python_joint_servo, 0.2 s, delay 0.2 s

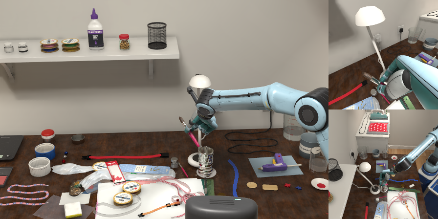R joints -86 4 25 82 -36 42 124, 364 741 210, -19 59 -79, 97 0 -24, 1, tips 18 43 147, 19 69 149, 8 54 75, -12 51 67, -26 50 61. Camera -921 -327 1130, 65 61 -44, 68 -73 -1
arm.servo_j([-1.508, 0.078, 0.430, 1.430, -0.632, 0.741, 2.167])
arm.gripper.move(0.001)
arm.move_thumb(0.018, 0.043, 0.147)
arm.move_index(0.019, 0.069, 0.149)
arm.move_middle(0.008, 0.054, 0.075)
arm.move_ring(-0.012, 0.051, 0.067)
arm.move_little(-0.026, 0.050, 0.061)

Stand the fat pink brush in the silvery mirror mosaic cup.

arm.servo_j([-1.389, -0.105, 0.520, 1.643, -0.756, 0.231, 2.211])
arm.gripper.move(0.000)
arm.move_thumb(0.019, 0.052, 0.145)
arm.move_index(0.020, 0.060, 0.146)
arm.move_ring(-0.012, 0.051, 0.066)
arm.move_little(-0.026, 0.049, 0.061)
